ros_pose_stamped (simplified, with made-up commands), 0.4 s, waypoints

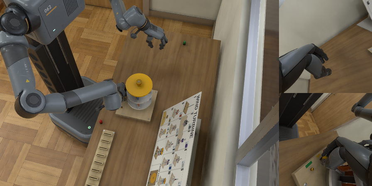R 420 -31 47, 21 27 -94, -67 74 6, 7, tips 17 33 123, 24 56 125, 6 56 124, -14 43 56. L 435 262 156, 3 2 -100, -89 -46 -3, 30, tips 17 -23 124, 26 -70 125, 6 -70 124, -13 -40 67. Base. Camera 904 -566 1337, -29 40 -87, 84 55 -2
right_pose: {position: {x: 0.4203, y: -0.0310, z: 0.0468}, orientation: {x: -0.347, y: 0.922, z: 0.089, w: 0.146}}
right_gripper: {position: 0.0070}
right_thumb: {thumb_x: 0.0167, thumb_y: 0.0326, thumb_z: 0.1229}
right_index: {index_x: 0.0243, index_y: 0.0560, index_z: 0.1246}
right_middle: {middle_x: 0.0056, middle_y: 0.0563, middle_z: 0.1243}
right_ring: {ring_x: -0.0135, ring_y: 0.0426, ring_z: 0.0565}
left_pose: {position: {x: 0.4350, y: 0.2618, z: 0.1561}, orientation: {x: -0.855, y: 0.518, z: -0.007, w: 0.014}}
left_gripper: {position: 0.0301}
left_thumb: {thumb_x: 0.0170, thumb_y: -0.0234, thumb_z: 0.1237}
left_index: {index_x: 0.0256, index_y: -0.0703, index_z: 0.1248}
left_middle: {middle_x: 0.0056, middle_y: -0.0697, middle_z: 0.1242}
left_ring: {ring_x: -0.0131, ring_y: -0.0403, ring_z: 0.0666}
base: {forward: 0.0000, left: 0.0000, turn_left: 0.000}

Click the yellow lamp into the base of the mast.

right_pose: {position: {x: 0.4203, y: -0.0312, z: 0.0394}, orientation: {x: -0.347, y: 0.922, z: 0.089, w: 0.146}}
right_gripper: {position: 0.0000}
right_thumb: {thumb_x: 0.0178, thumb_y: 0.0468, thumb_z: 0.1182}
right_index: {index_x: 0.0234, index_y: 0.0488, index_z: 0.1219}
right_middle: {middle_x: 0.0056, middle_y: 0.0487, middle_z: 0.1205}
right_ring: {ring_x: -0.0133, ring_y: 0.0424, ring_z: 0.0572}
left_pose: {position: {x: 0.4348, y: 0.2615, z: 0.1563}, orientation: {x: -0.855, y: 0.518, z: -0.007, w: 0.014}}
left_gripper: {position: 0.0302}
left_thumb: {thumb_x: 0.0171, thumb_y: -0.0234, thumb_z: 0.1237}
left_index: {index_x: 0.0252, index_y: -0.0704, index_z: 0.1248}
left_middle: {middle_x: 0.0056, middle_y: -0.0698, middle_z: 0.1242}
left_ring: {ring_x: -0.0132, ring_y: -0.0403, ring_z: 0.0662}
